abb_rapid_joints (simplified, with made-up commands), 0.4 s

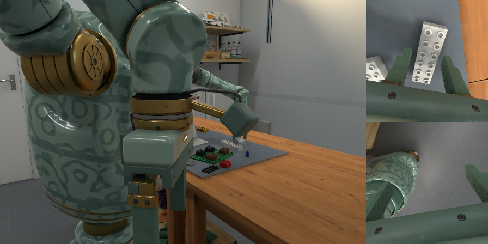R joints 13 137 -23 144 124 -50 46, 294 -373 205, 0 0 -100, 0 -100 0, 110. L joints 65 83 -80 57 -100 78 -125, 369 700 38, 1 -1 -100, 96 27 1, 45. Torso joints 257. Base. Camera 376 -645 386, -21 96 -20, 98 21 -1
T_ROB_R: MoveAbsJ [13.4,137.4,-23.5,143.7,124.3,-50.1,46.3], v10, fine, tool0;
T_ROB_R: g_MoveTo 110.0;
T_ROB_L: MoveAbsJ [65.2,82.7,-80.2,56.7,-100.1,77.5,-125.2], v10, fine, tool0;
T_ROB_L: g_MoveTo 45.4;
Set_torso [256.6];
Set_base [0.0,0.0,0.0];

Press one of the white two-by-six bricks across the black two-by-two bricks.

T_ROB_L: MoveAbsJ [64.2,81.8,-80.4,55.8,-99.5,75.9,-124.1], v30, fine, tool0;
Set_base [0.1,-0.1,0.0];
